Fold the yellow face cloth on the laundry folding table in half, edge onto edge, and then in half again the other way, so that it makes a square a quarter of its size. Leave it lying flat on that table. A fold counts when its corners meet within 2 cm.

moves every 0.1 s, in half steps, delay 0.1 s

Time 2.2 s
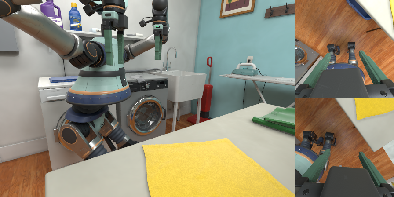C515 R477509378500600501480501402080e415470348 L516505438500600500479500402080e525472503

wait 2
R503502495502504499500
R506506488503510497500
R509512480503518497500
R514516473505524496500e495524491
R517522468506528495500e494530489
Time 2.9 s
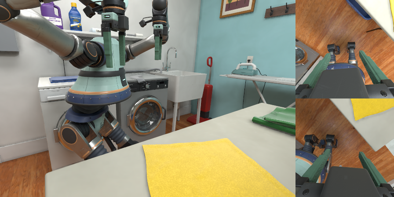C515 R478511375502600503470503405080e415473347 L516505438500600500479500402080e525472503

R520528461506532495500
R523536458507536496500
R526544459509538498500e507550484
R530550460507540499500e516554482
R531556462507538502500e520550484
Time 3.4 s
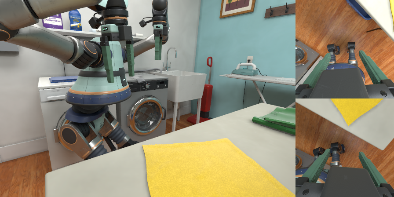C515 R485521364507599509442512420080e415483343 L516505438500600500479500402080e525473503

R535560467505536503500e523552484
R536562471501536504500e531550485
R535562477499532506500e534542488
R536560481498530507500e536536491
R535556487495526507500e541534493
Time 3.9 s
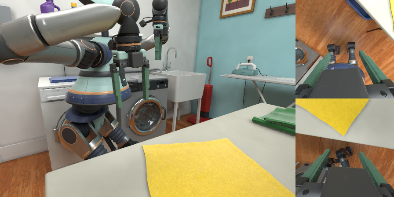C515 R495537357506599510418511443080e422497339 L516505438500600500479500402080e525473503

R532552489494522508500e539526494 Le500500500
R529544492492518506500e536520497
R529534492491516505500e532512495
R522532495491512505500
R516522495491510502500
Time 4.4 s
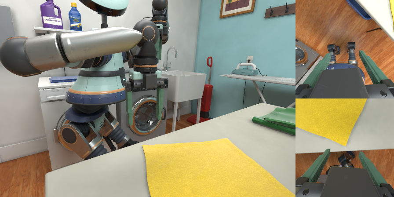C515 R503549354501600503409502459080e433504338 L516505438500600500479500402080e525472503

R510516497496506501500
R506508498498502501500
hold
hold
R500500500499500498497 L500502497499502498497
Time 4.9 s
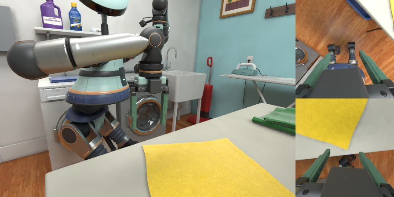C515 R505552353500600500407500463080e437505338 L516505438500600500479500402080e525472503

L508510481495512494500e497496500
R500500500500500500495 L515522465488522489493e496492501
Re499496498 L517526458486526486500
R500500500500500500496 L519526456486528486490
R500500500 L517526455486528486500
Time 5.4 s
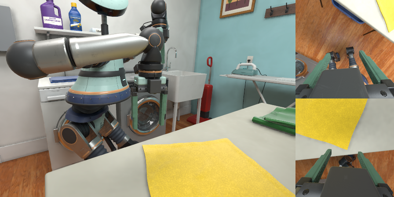C515 R505552353500600500407500463070e436505338 L519510431508599491464495407080e524472503

R498504501500500500497 L517528455486528486490
L516526456484528487500
R500502500500500500496 L517526458484528487497
L519526456486526486500
R500500500500500500497 L519528456486526486496
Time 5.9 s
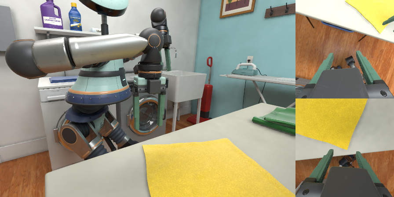C515 R505553354500600500407500463062e436505338 L524517419516595475440489421063e526478501

R500500500 L517526455486528486500
R501500502500500500496 L519526456486528486497
R500502500 L517528458486528486500
R500502500500500500496 L517526458484526487496
L517526458484526487500
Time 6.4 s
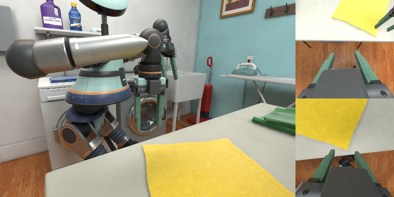C515 R505553354500600500407500463052e436505338 L528525407519589458420489441052e528485500

R500502500500500500497 L519526456486528486497
R500502500 L517526455486528486500e503526497
R500502500500500500496 L516526456486526486496
L517528458485526484500
R500504500 L517530460484526487497
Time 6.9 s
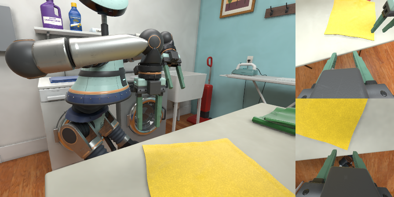C515 R505553354500600500407500463044e436505338 L533532394517580442407494465045e529493499

R500514500 L515534465486526489500
R500524500 L512540470488522489500
R499540498 L506552479494512492500
R499552498500500500503 L502558490
R500536500 L502538496
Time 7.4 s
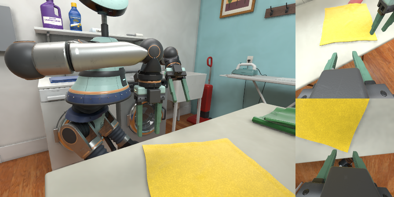C515 R505560354500600500407500463045e435505338 L536544386512572432402500483042e529504498

R500512500499500498495
hold
hold
hold
hold
R507516502501500502500
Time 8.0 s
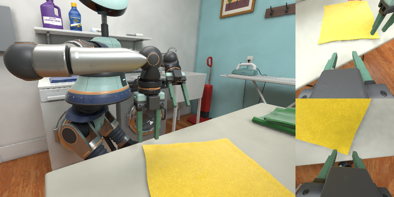C515 R505563354501600499407500463042e435506338 L536547386513572432402500482042e529507498

R511532504
R507532502
R503522500
R500512500
hold
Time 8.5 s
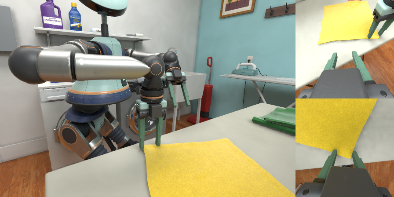C515 R507570354500600500407500463042e437508338 L536547386513572432402500482042e529507498

hold
R500502500
R500506500
R500510500
R500510500
R500510500498500501500
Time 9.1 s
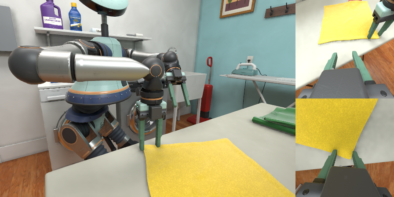C515 R507570354500600500407500463042e437508338 L536546386513572432402500482042e529507498

hold
hold
R500510500501500502490
hold
R501510502501500502490
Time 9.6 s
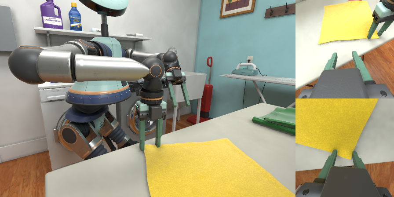C515 R507570354501600500407501463037e437508338 L536547386513572432402500482042e529507498

R500510500500500503490
R500508500500500503490
R501508502500500503492
R501506502500500500490
R500506503500500500492
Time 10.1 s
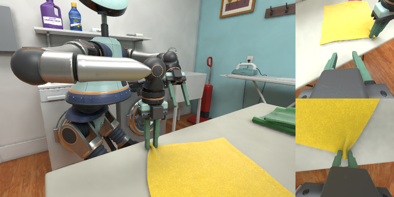C515 R508570354500600499407500463013e438509338 L536547386513572432402500482042e529507498

R500508503501500502494
R501506502
R503506503
hold
hold
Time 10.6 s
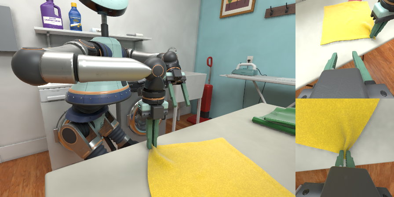C515 R508570355500600500407500463006e438509338 L536547386513572432402500482042e529507498

R501506502500500500490
hold
hold
R477498498501498502500 L503506495
R454488494501496502500 L507514489
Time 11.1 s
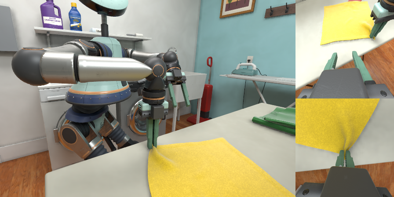C515 R508570355500600499407500463004e438509338 L537547386513572432402500482042e529507498

R445488493500490500500 L512524480
R448492493500484500500 L518532475
R450496492501482502500 L523540468
R450498492501482502500 L525544464
R451498494500482500500 L525544464
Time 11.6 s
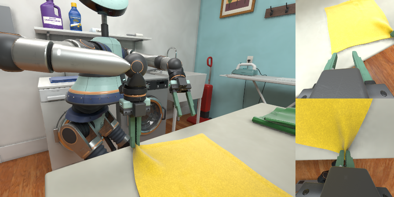C515 R494568352500600500412500453004e425501339 L541555379512572432402500482042e525511492

R455498493500482500500 L523540465
R472500494501488502500 L514524479
L505508493
hold
hold
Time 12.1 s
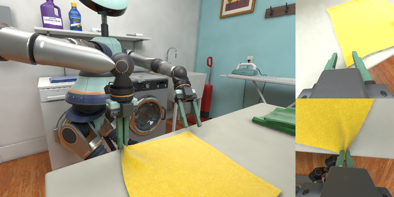C515 R486568351500600500417500444004e416495341 L545562373512572432402500482042e519515483

R500500500 L490508500
L482518500503498500500
L478522502506496501500e499498498
L478522502e502494499
L487520500503498500500e496504498
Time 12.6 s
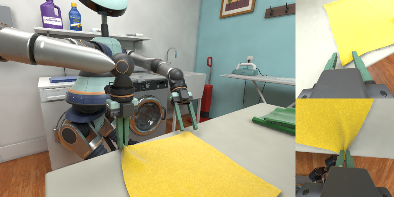C515 R486568351500600500417500444004e417495341 L541566374513574434402500481042e519516483

L496520501e495510497
L497514500
hold
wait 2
L500506500500500500490
L498508501500500500490
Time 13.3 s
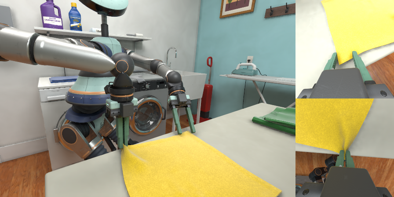C515 R486568351500600500417500444004e417495341 L540569374514574434402500480042e518517483

L497508500502500499490
L498508501502500499491
L498508501503500500490
L501508502503500500492
L501506502502500499490
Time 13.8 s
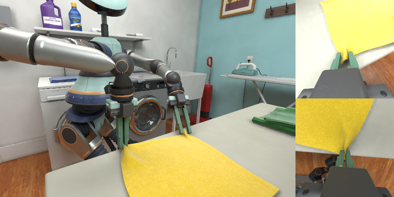C515 R486568351500600500417500444004e417495341 L539569373513574434402500480020e518517483

L500508503
L500508503503498500495
L500508503503498500495
hold
L503506503
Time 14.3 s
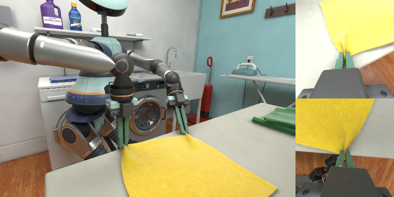C515 R486568351500600500417500444004e417495341 L538569373514574434402500480005e518517483

hold
L503508503503500500490
hold
hold
R509494514500496500500 L498500538500498500500
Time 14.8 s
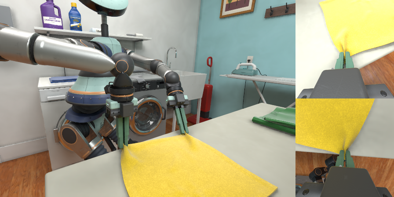C515 R486568351500600500417500444004e417495341 L538569373514574434402500480004e518517483

R516488529500492500500 L489492576498496501500
R516484536500492500500 L488486593500494503500
R513486535500492500500 L484484588500494503500
R506490536500492500500 L477486583500494503500
R499490542500490500500 L472488582498492501500e522494575
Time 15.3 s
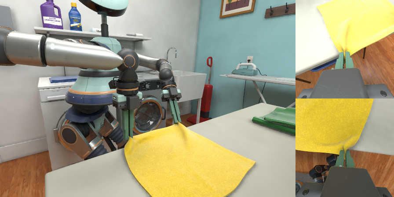C515 R489565359500600500420500439004e420498340 L534566393516573433403499475004e528516501

R491488543500490500500 L467488576497492503500
R486486540500488500500 L468486568497490503500
R493478526500486500500 L480478548498488504500
R505470509500484500500 L495468525497486503500
R521462488501482502500 L517460496495484504500
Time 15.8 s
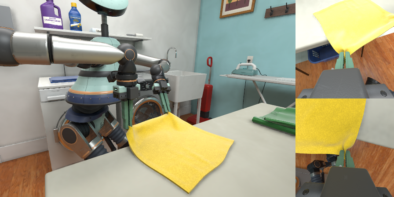C515 R488560368501600500428500431004e421498340 L527561409520571433406496467004e532516518

R536458471501480502500 L535458474494484505500
R547464456500478503500 L548464458494482505500
R554476449498478501500 L555476450494482502500e495490455
R555490447498482501500 L558490448494484502500e493492457
R554504449498484501500 L555502450496488501500
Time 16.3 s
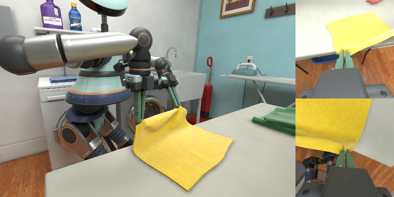C515 R499551358500600500442500418004e430503338 L538552400528569433412490453004e532513511

R550516451499488498500 L553514454496490501500
R543522457499492498500 L547520459497492500500
R524516475 L527514476
R508506491497498500500 L509506492
hold
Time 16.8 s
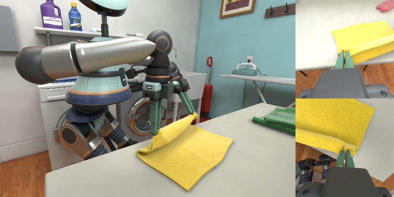C515 R510555349500600500448500414004e440508338 L549555390532567433415488448004e529515501

hold
R499500498 L501502502
R499500496 L503502497
R508504481 L513504481495500497500
R516508466 L522508464488500492500
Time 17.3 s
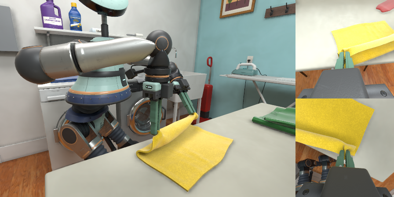C515 R510554348500600499449500414004e440508338 L549555389532567433415488448004e529515501

R520514461 L527512457487500490500
R520516461e517502502 L527516460489500493500
R521522465e520502502 L529520466493500495500
R522528469 L528526472
R524534473 L527530476
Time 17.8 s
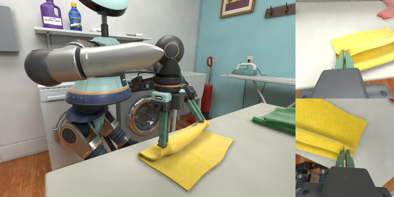C515 R516559338500600500449500414004e445509339 L556560379535559427414489450004e524519493

R523534474 L525530480
R513522484 L517520489
hold
hold
R505500491 L506500498
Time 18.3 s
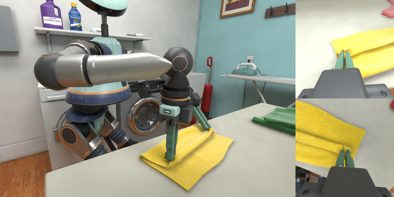C515 R520565334501600500449500414004e449512340 L560565375535559427414489450004e520521487

R511500486500500500538 L509500495500500500538
R508500491 L507500496
L504498499
hold
hold
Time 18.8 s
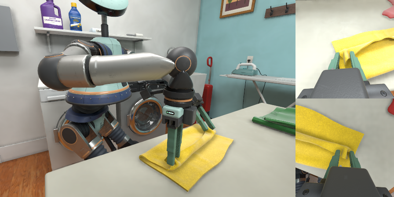C515 R522565332501600500449500414030e451512340 L561565374535559427414489450032e519521485

hold
R500496500 L500494500
R504470502 L500470503
R508444506 L498444507e518470516
R518444519500502500500 L492440519504500502500e525460521
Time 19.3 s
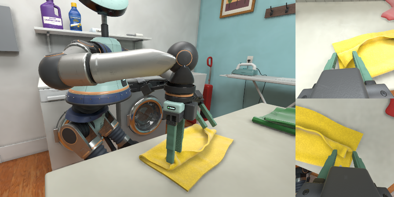C515 R523560333501600500449500414042e451511340 L561560374535559427414489450042e520519486

R528458531501504502503 L488448533512500506500
R545476546501508502500 L483464552520500509500
R559492560498512501495 L478474567526500513500
R567504569498512501500 L474482576528500516500
R571508574500512500500 L473486581531500516500
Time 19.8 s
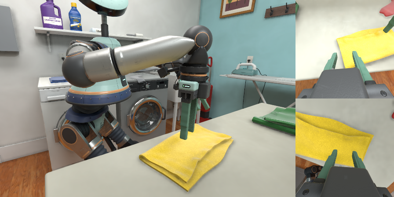C515 R534552345500600500443499418040e463511344 L556549388530572437415491448042e527509494

R572510573500512500500 L472486582531500516500
R571510574500512500500 L472486582530500514500e514464530
R572510576499512498500 L470486584531500516500
R568510571499512498500 L470488584531500516500
R563512565500512500503 L470486584531500516500
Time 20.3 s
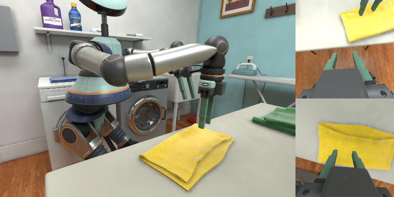C515 R553555365499600499434499425040e482512355 L549544410519590460416494446042e531500504

R554514554500510500500 L471486585531500516500
R536520538500506497496 L470486586532500517500
R519524520 L468486588534500516500e501470517
R508528506 L468486588534500516500
R501526502 L472486582531500516500
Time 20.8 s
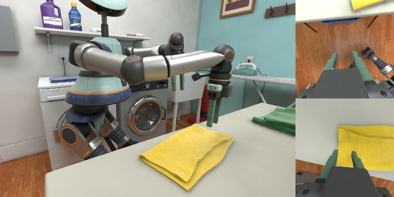C515 R563560376500600500429500429038e494512367 L541540434506599488416499445042e532493510

R500516500 L482490551519500510500
R499506498 L493498516
hold
hold
hold
L500500500
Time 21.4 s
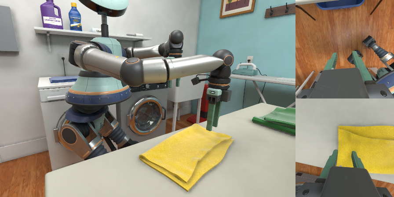C515 R563563376500600500429500429038e493514367 L537539443501600500416500445042e532491513

R485496484496500498500
R458488454492500494500
R439484431490500490500
R432484426491498489500
R433484428490498490500
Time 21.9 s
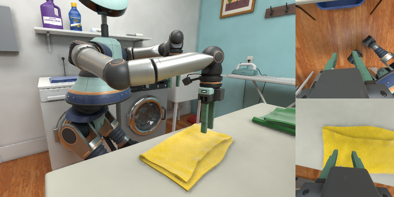C515 R554560365506600494429500429038e484515357 L537539443500600500416500445042e532491513

R433488428490500490500
R435494429490500490500
R434500432490500490500
R437506433490500490500
R437510433490498490500
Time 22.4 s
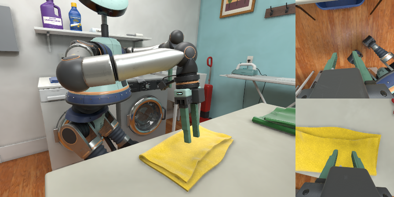C515 R536559346516597484430500429038e459513343 L537539443500600500416500445042e532491513

R437510433490498490500
R437510433490500490500
R451508447492500494500
R478504476
R496502495499500498500
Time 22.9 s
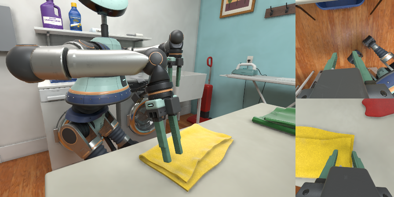C515 R521561330524594476430499428038e436507338 L537539443500600500416500445042e532491513

hold
hold
R504520507503500503500
R507540512507500505500
R506540508
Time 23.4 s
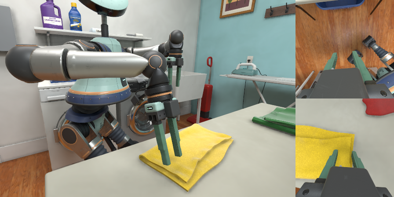C515 R521565331523595477430500428038e435507338 L537539443500600500416500445042e532491513

R501526502
hold
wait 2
R500504500500502500490
R503506503500502500490
R505508506501500502490
